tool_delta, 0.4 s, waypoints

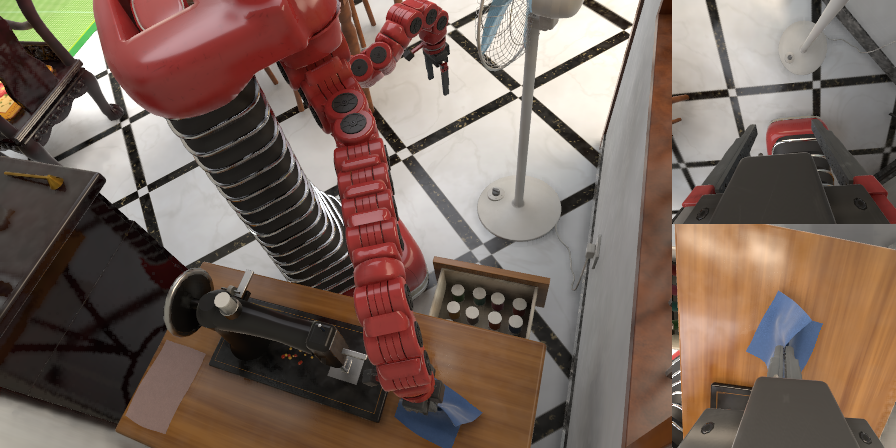R -72 1011 225, 10 99 -3, -28 0 -96, 2. L 43 1093 1203, 0 100 0, 42 0 -91, 80. Camera 1811, -21 81 54, 97 26 0

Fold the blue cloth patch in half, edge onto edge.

R501501497500501500503 L500500497500500500500
